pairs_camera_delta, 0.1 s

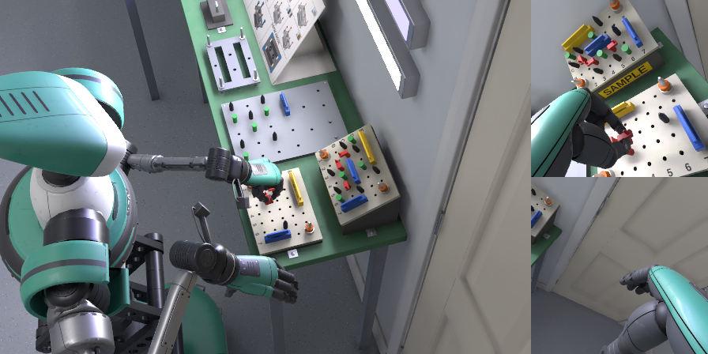R -11 211 1430, 5 54 84, 99 -14 4, 96, tips 15 -12 123, 21 106 124, 4 106 125, -13 107 122, -28 104 102. L 9 49 1846, 7 53 85, -93 35 -15, 0, tips 15 -38 124, 16 -58 125, 6 -45 62, -11 -43 56, -22 -42 50. Base. Camera 1652, -4 -54 -84

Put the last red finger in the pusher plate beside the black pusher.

R: position x=+0 y=+0 z=+0 thumb thumb_x=+0 thumb_y=+0 thumb_z=+0 | L: position x=+6 y=+35 z=+5 rotation rx=+0.3 ry=+4.0 rz=+2.8 thumb thumb_x=+2 thumb_y=-10 thumb_z=-3 index index_x=+2 index_y=+9 index_z=-4 middle middle_x=+0 middle_y=+0 middle_z=+0 ring ring_x=+0 ring_y=+0 ring_z=+0 little little_x=+0 little_y=+0 little_z=+0
